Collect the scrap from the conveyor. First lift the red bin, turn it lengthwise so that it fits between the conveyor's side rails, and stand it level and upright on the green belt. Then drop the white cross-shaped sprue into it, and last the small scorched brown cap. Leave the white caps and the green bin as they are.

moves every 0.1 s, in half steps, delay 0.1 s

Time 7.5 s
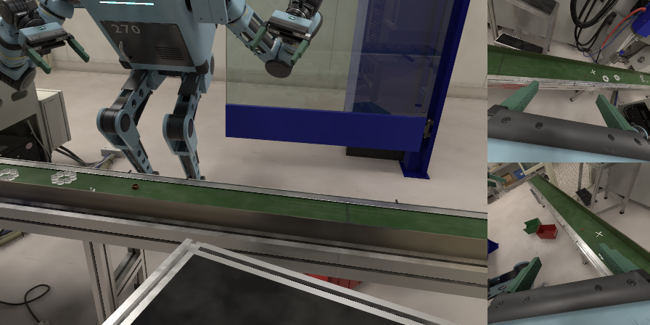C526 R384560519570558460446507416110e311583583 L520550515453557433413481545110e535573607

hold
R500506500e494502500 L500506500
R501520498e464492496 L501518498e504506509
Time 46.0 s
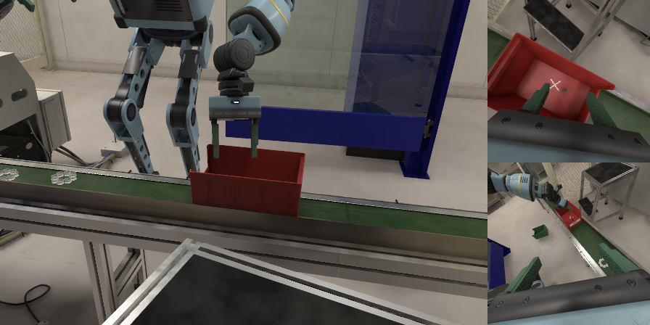C526 R384522515571560462446512417110e302527587 L500589446504588453400500491070e528502527

L495422555486500498500
L497438549488500499500
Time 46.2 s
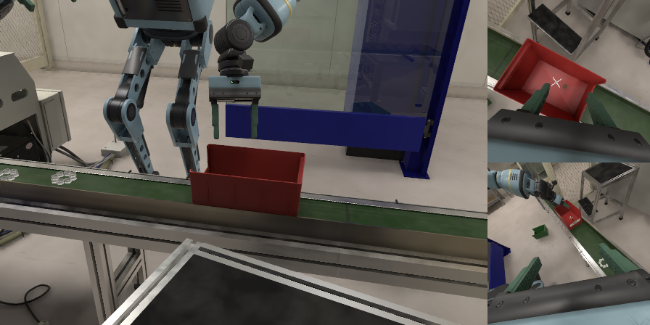C526 R384521515571560462446512417110e302527587 L500580451505586449400500491070e536497531

L496454536490500499500
L498472524494500500500
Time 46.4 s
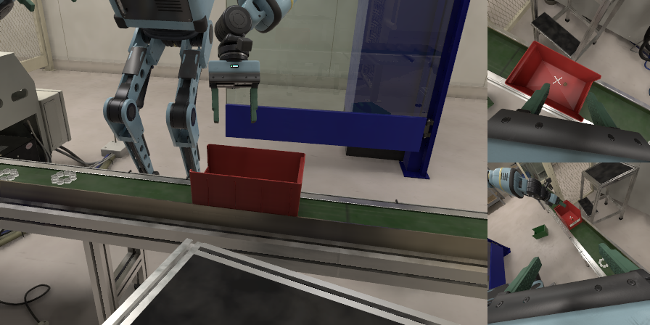C526 R384521515571560462446512417110e302527587 L499573456505583445400500491070e542494536

L498486514
L500494506
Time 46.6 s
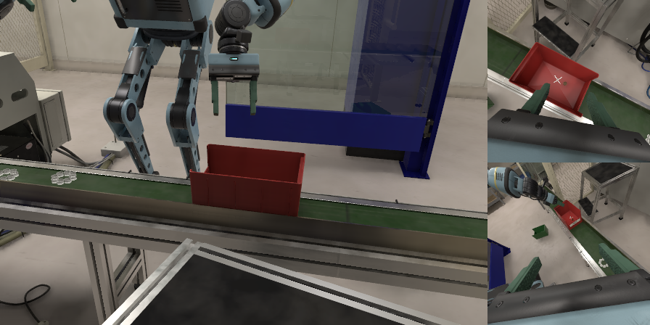C526 R384521515571560462446512417110e302527587 L499571459505582443400500491070e544493538

L499498502500500500500
hold
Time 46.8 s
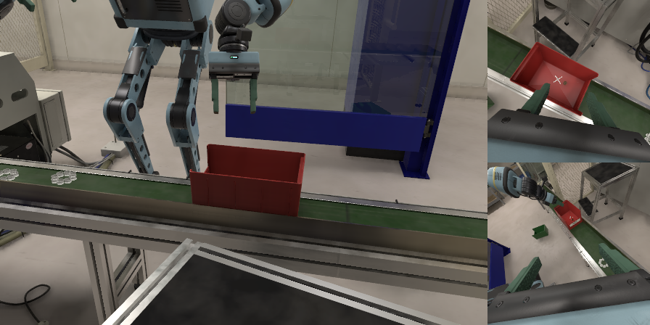C526 R384521515571560462446512417110e302527587 L499570459505582443400500491070e545492539

hold
hold
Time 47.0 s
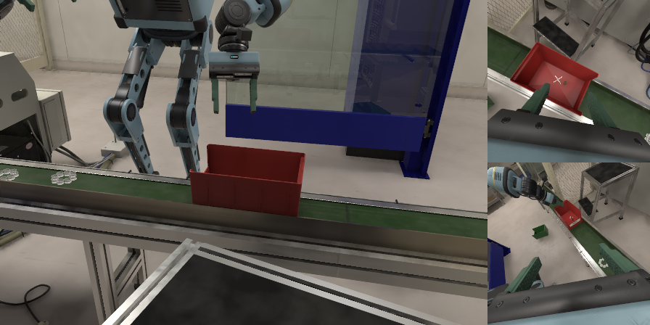C526 R384521515571560462446512417110e302527587 L499570459505582443400500491070e545492539

hold
hold
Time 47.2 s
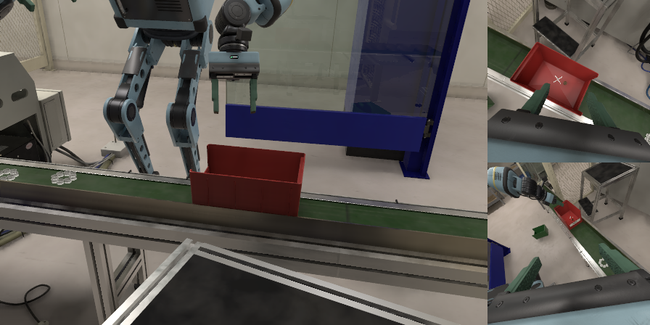C526 R384521515571560462446512417110e302527587 L499570459505582443400500491070e545492539

hold
hold
